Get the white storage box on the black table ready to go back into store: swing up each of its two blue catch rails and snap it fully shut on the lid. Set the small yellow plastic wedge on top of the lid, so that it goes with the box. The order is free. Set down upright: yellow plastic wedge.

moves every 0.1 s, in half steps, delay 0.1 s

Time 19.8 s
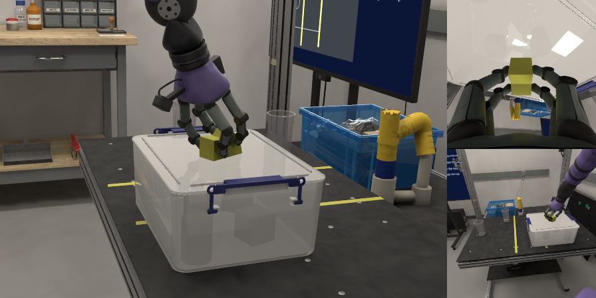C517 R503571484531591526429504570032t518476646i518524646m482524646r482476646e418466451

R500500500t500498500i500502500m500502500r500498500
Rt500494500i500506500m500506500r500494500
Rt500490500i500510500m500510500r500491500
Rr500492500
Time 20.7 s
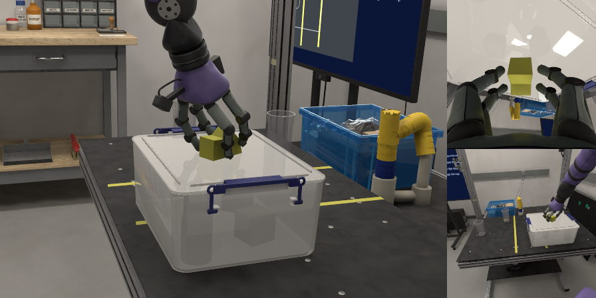C517 R503571484531591526429504570054t518465646i518535646m482535646r482465646e418466451

R500470498i500507500m500507500
R498454498
R498444498
R492436497
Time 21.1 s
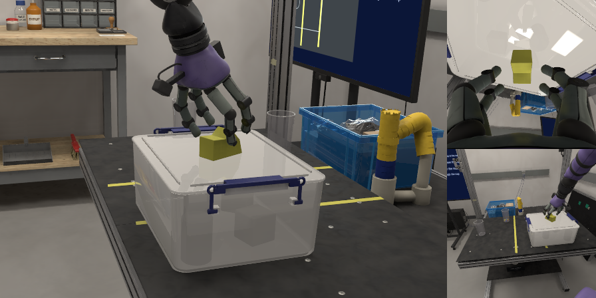C517 R503562484531591527429504570067t518458646i518541646m482541646r482458646e413463451

R484434496
R477436495
R473440492
R477454493
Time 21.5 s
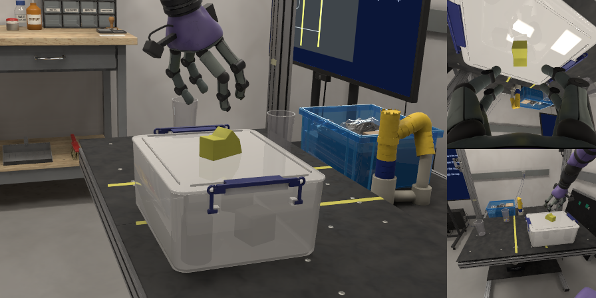C517 R498548483531591526429504570067t518458646i518542646m482542646r482458646e404458449

R482470495
R492488499
hold
R498498498
